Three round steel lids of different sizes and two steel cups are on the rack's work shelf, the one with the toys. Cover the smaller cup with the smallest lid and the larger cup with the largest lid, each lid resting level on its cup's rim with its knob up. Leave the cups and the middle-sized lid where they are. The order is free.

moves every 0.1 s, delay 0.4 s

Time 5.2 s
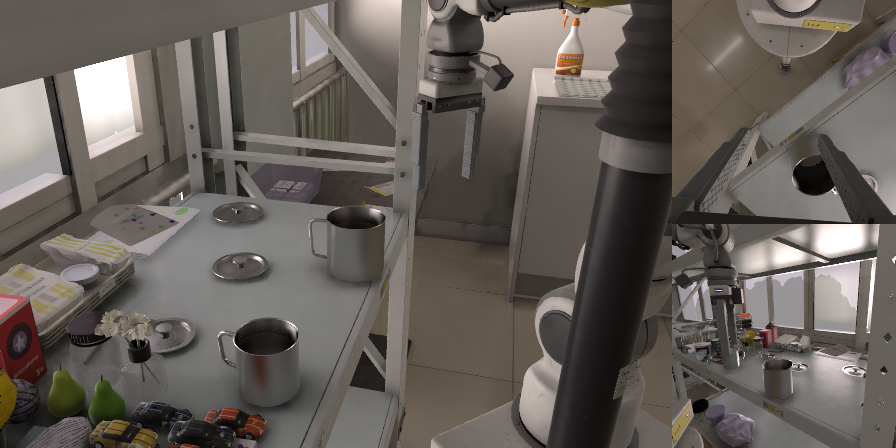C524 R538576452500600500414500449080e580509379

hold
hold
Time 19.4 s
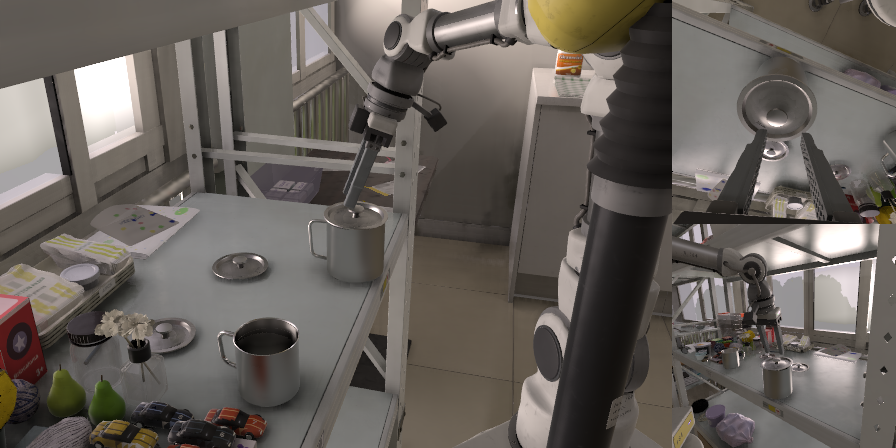C524 R502588465466594499503501400039e569515394

R455513468500493501500
R456512468500493501500
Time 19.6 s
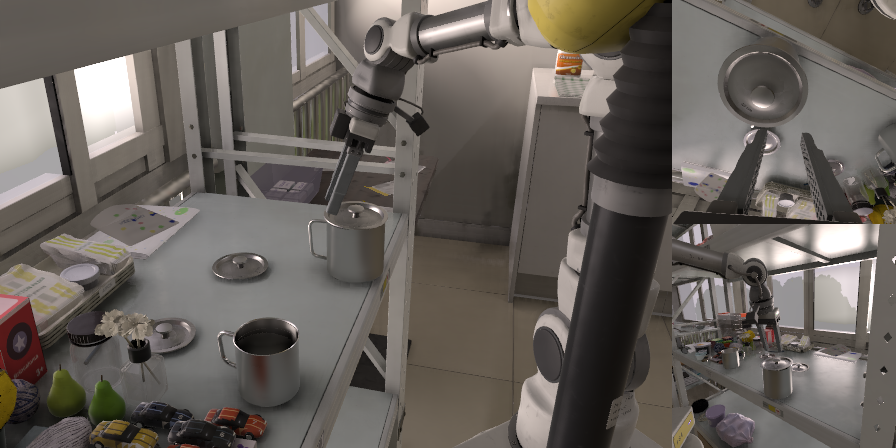C524 R495589460466594498507501400039e568515395

R455512468500493500500
R455512468500493500500
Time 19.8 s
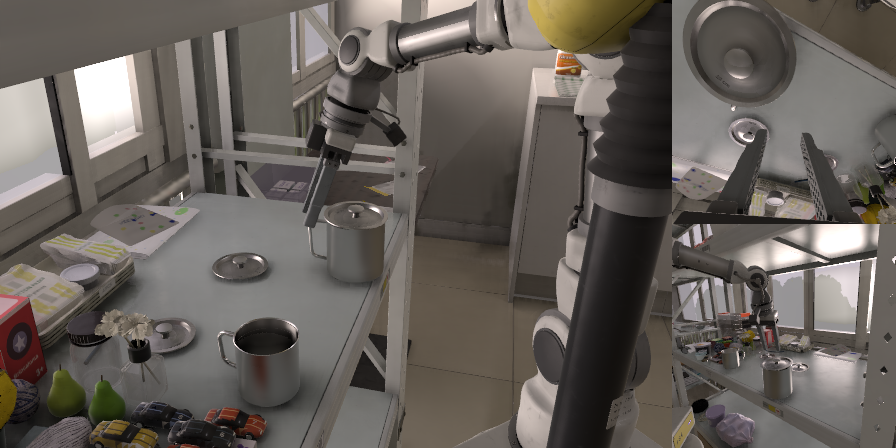C524 R486592454466594496511500401039e566515397

R455512469500494500500
R455512470500494501500
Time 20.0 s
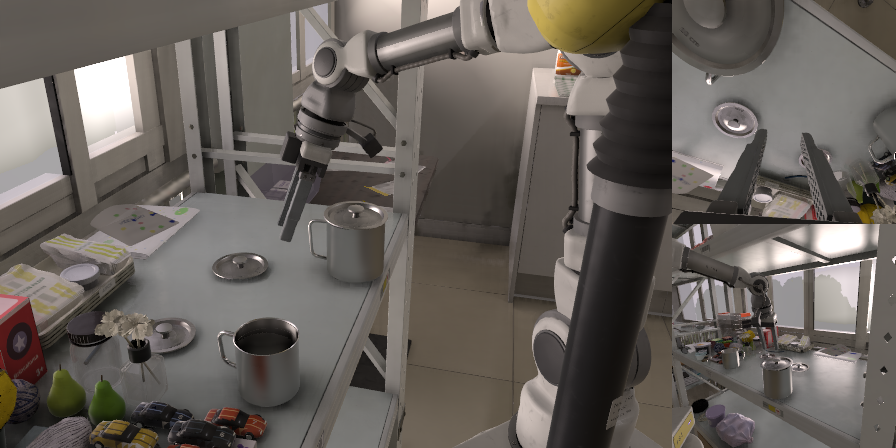C524 R477595448466594495516500401039e564515400

R455512470500494501500
R456512470500493501500
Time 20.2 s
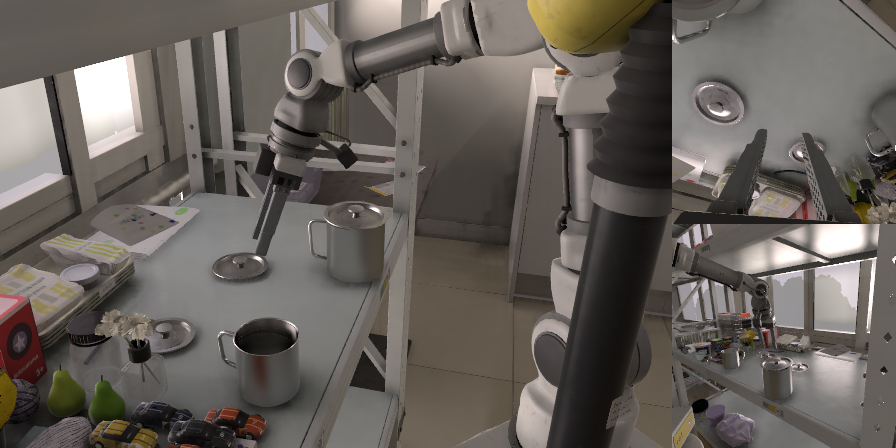C524 R469597441466594493521500402039e561516404

R464510474500494501500
R473508480
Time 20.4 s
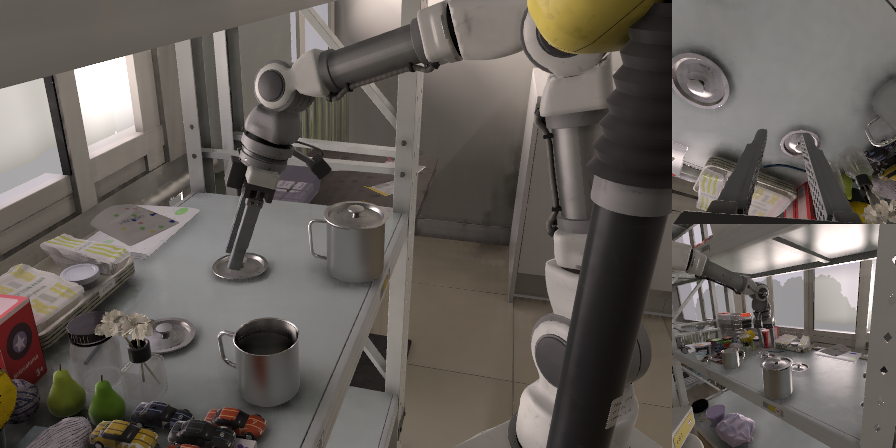C524 R460599435467594492525500403039e557518409

R485505489500498500500
R493502496
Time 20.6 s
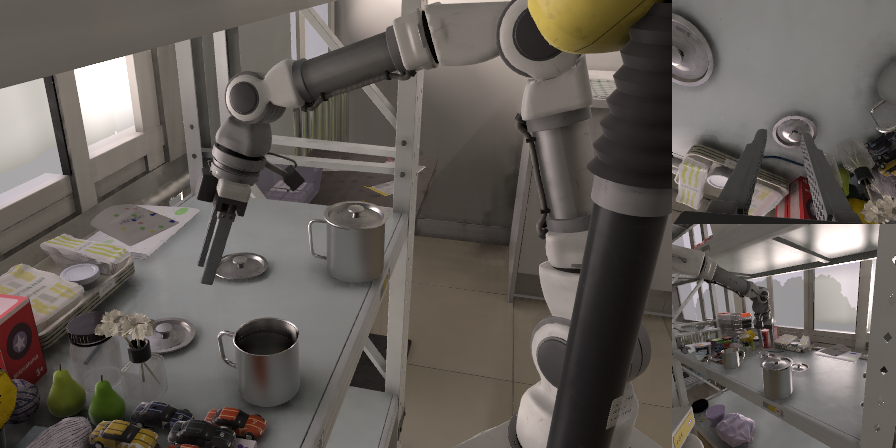C524 R451602429467594490529500404039e551520413

hold
R500500500
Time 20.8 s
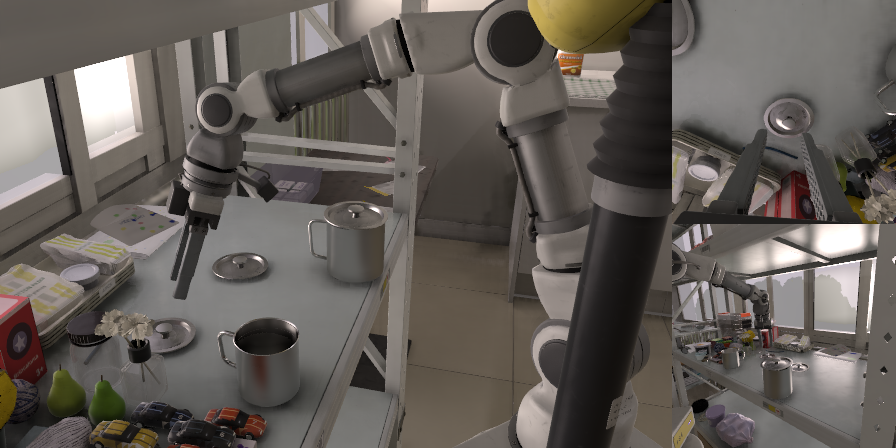C524 R443604424468594489534500406039e545522416

hold
R501501500
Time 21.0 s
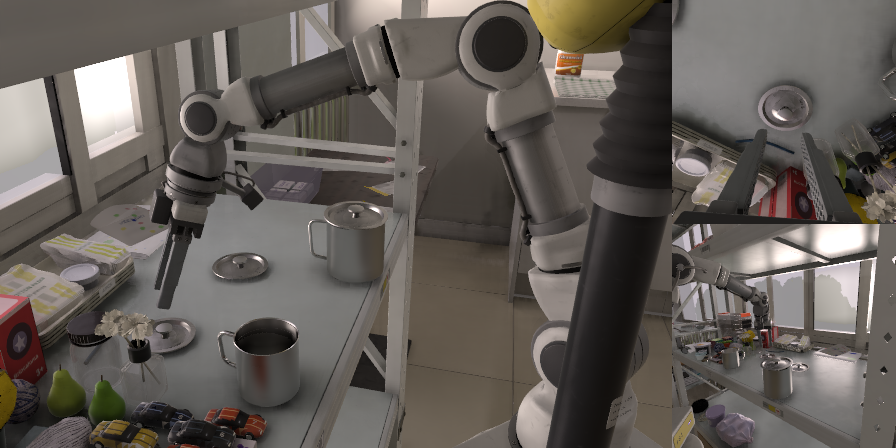C524 R440605421468594488535500406039e542524417

R501507500e501501505
R501514500499500501500
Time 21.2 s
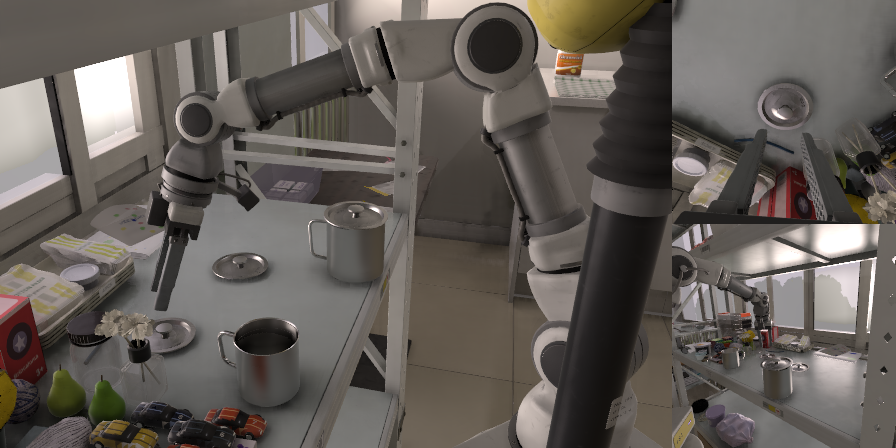C524 R439605421468594488535500406039e541524417

R500523500
R500528500
R500525500
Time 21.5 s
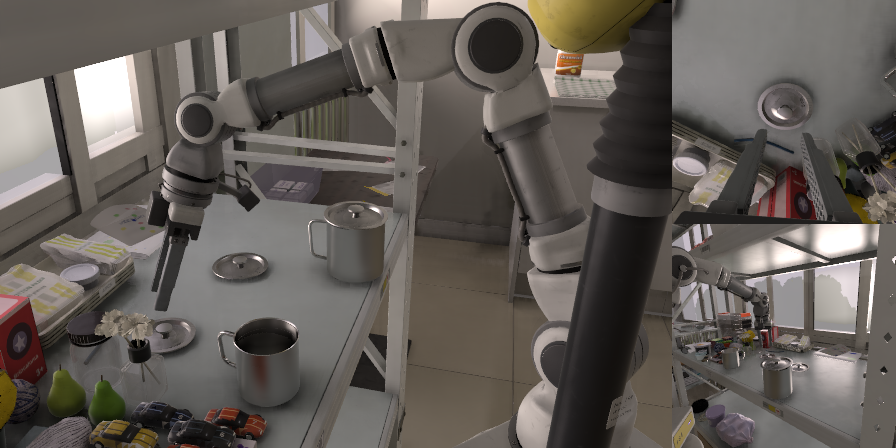C524 R439606421468594488535500406039e541524417

R500517500
R499509499
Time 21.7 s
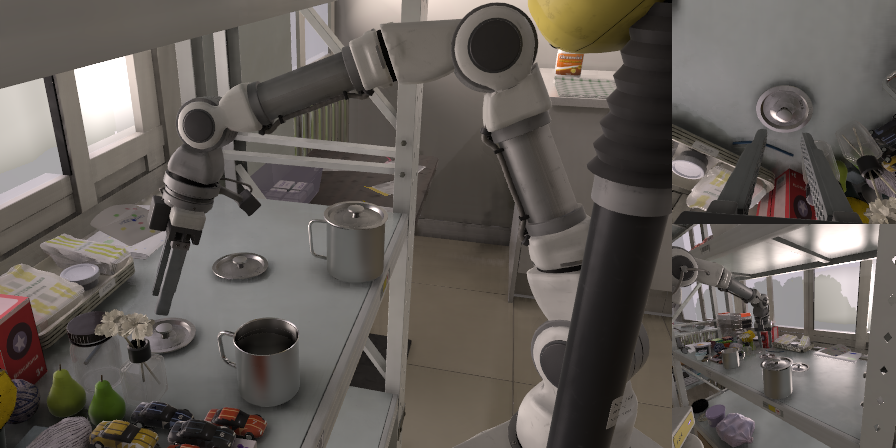C524 R439608421467594488535500406039e541524419

hold
hold
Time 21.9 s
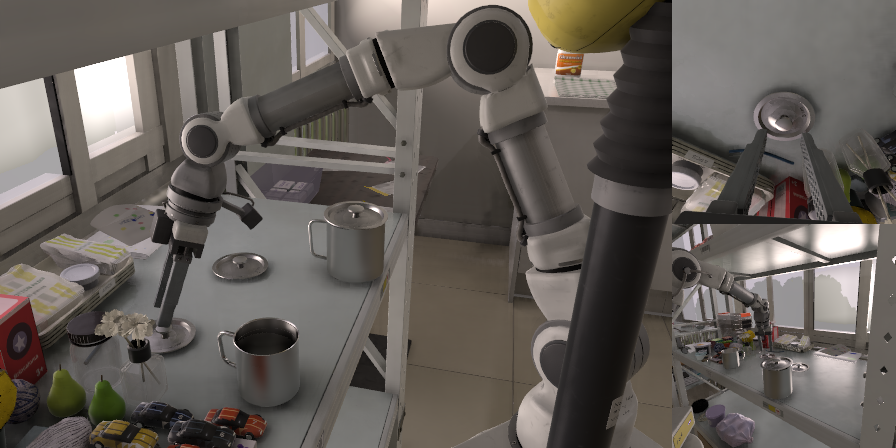C524 R439613421467594487535500406039e540525420

R500500500500500500461
hold
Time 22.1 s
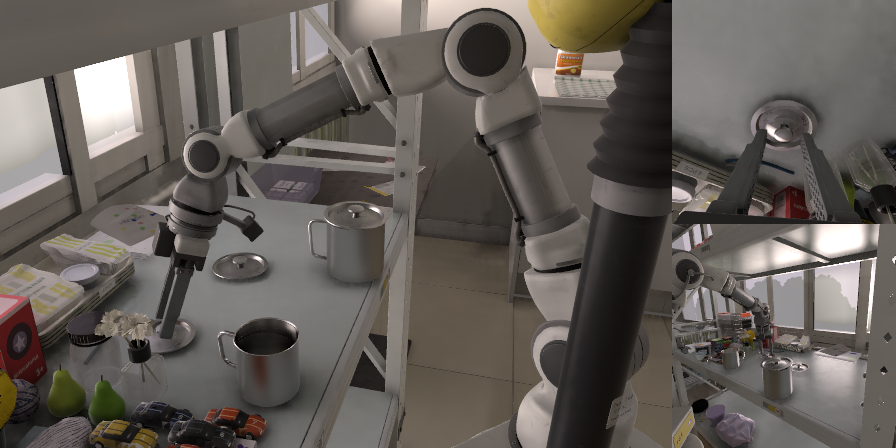C524 R439617421467594487535500406039e539526421

hold
hold
